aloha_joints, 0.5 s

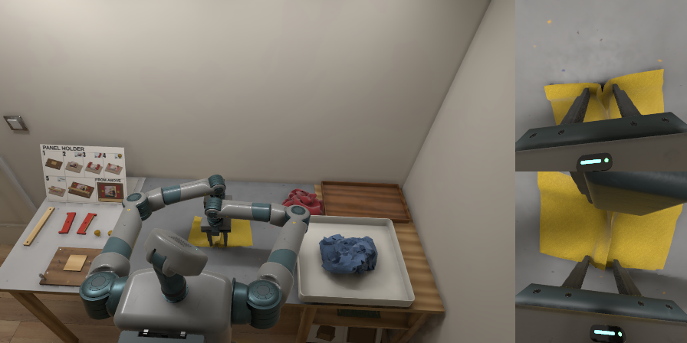R joints 75 21 -87 111 -104 93 -93, 507 -27 18, 0 0 -100, 5 -100 0, 56. L joints 76 11 -84 81 -104 92 73, 638 -17 18, 0 1 -100, 6 -100 -1, 56. Torso joints 661. Base. Camera -354 -232 1349, 71 2 -70, 5 -100 2
[1.335, 0.185, -1.466, 1.417, -1.817, 1.598, 1.273, 0.44, 1.304, 0.369, -1.514, 1.946, -1.823, 1.621, -1.631, 0.44, 0.661, 0.000, 0.000, 0.000]

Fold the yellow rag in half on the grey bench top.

[1.328, 0.185, -1.469, 1.412, -1.822, 1.591, 1.268, 0.44, 1.297, 0.368, -1.520, 1.942, -1.832, 1.615, -1.634, 0.44, 0.661, 0.000, 0.000, 0.000]
